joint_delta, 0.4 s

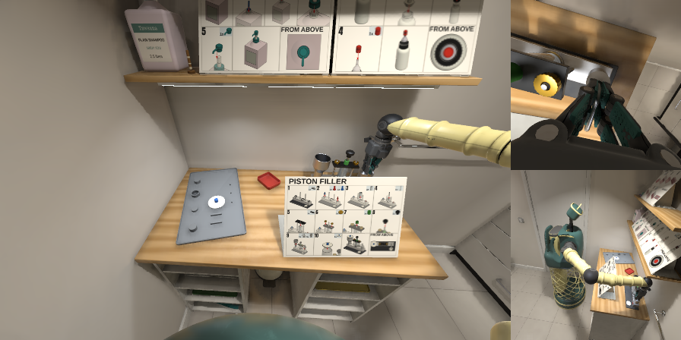R joints 117 56 52 78 108 79 20, 827 -539 131, 0 0 -100, -7 -100 0, 7. Torso joints 629. Base. Camera 137 1 641, 79 2 -61, 3 -100 0

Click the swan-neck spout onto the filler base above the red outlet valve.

R490501497501498487500494 B500500500
